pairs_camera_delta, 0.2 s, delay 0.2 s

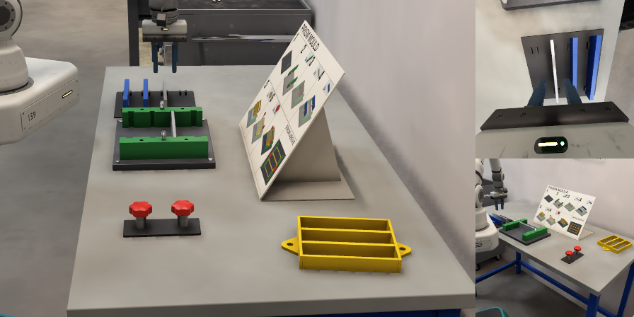R -188 -235 2044, -2 92 38, -99 2 -11, 37. Base. Camera 693, 2 -92 -39

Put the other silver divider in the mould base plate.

position x=-1 y=+27 z=+15 grip=-7 | base forward=+0 left=+0 turn_left=+0.0
